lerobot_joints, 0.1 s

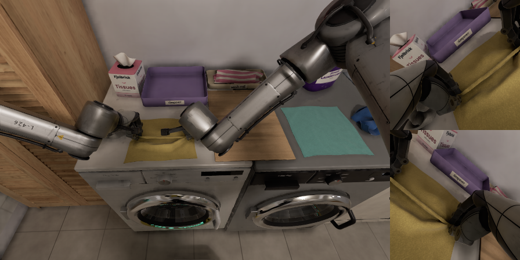R joints 98 30 -120 119 34 -63 130, 572 23 15, 3 0 -100, 99 10 3, 0, tips 18 47 131, 24 62 134, 6 61 134, -11 59 131. L joints 86 67 -122 128 17 -51 112, 570 216 15, 0 -1 -100, -100 10 -1, 0, tips 18 -47 131, 24 -61 134, 6 -60 134, -11 -58 131. Torso joints 708. Base. Head 0 49. Camera 132 1 554, 66 0 -75, 0 -100 0
{"right_j1.pos": 98.4, "right_j2.pos": 30.0, "right_j3.pos": -120.4, "right_j4.pos": 118.8, "right_j5.pos": 33.8, "right_j6.pos": -63.2, "right_j7.pos": 130.0, "right_grip.pos": 0, "right_thumb_x.pos": 18.1, "right_thumb_y.pos": 46.6, "right_thumb_z.pos": 131.3, "right_index_x.pos": 24.2, "right_index_y.pos": 61.9, "right_index_z.pos": 134.3, "right_middle_x.pos": 6.1, "right_middle_y.pos": 61.4, "right_middle_z.pos": 134.2, "right_ring_x.pos": -11.3, "right_ring_y.pos": 59.2, "right_ring_z.pos": 131.4, "left_j1.pos": 86.0, "left_j2.pos": 66.5, "left_j3.pos": -121.6, "left_j4.pos": 128.0, "left_j5.pos": 17.3, "left_j6.pos": -51.4, "left_j7.pos": 111.7, "left_grip.pos": 0, "left_thumb_x.pos": 18.2, "left_thumb_y.pos": -47.1, "left_thumb_z.pos": 131.1, "left_index_x.pos": 24.5, "left_index_y.pos": -61.2, "left_index_z.pos": 134.3, "left_middle_x.pos": 5.9, "left_middle_y.pos": -59.8, "left_middle_z.pos": 133.6, "left_ring_x.pos": -11.2, "left_ring_y.pos": -57.9, "left_ring_z.pos": 131.4, "t1.pos": 708.4, "forward.pos": 0.0, "left.pos": 0.0, "turn_left.pos": 0.0, "pan.pos": 0.0, "tilt.pos": 48.8}

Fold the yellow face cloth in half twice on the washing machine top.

{"right_j1.pos": 100.3, "right_j2.pos": 31.0, "right_j3.pos": -119.4, "right_j4.pos": 120.6, "right_j5.pos": 37.3, "right_j6.pos": -63.2, "right_j7.pos": 128.7, "right_grip.pos": 0, "right_thumb_x.pos": 18.2, "right_thumb_y.pos": 56.8, "right_thumb_z.pos": 127.2, "right_index_x.pos": 22.8, "right_index_y.pos": 53.1, "right_index_z.pos": 131.3, "right_middle_x.pos": 6.1, "right_middle_y.pos": 57.9, "right_middle_z.pos": 133.0, "right_ring_x.pos": -11.3, "right_ring_y.pos": 59.0, "right_ring_z.pos": 131.4, "left_j1.pos": 88.1, "left_j2.pos": 67.7, "left_j3.pos": -121.7, "left_j4.pos": 129.9, "left_j5.pos": 20.0, "left_j6.pos": -51.9, "left_j7.pos": 110.1, "left_grip.pos": 0, "left_thumb_x.pos": 18.3, "left_thumb_y.pos": -56.5, "left_thumb_z.pos": 127.3, "left_index_x.pos": 23.1, "left_index_y.pos": -52.8, "left_index_z.pos": 131.3, "left_middle_x.pos": 5.8, "left_middle_y.pos": -57.3, "left_middle_z.pos": 132.5, "left_ring_x.pos": -11.2, "left_ring_y.pos": -58.3, "left_ring_z.pos": 131.4, "t1.pos": 708.0, "forward.pos": 0.0, "left.pos": -0.1, "turn_left.pos": 0.0, "pan.pos": 0.0, "tilt.pos": 48.8}
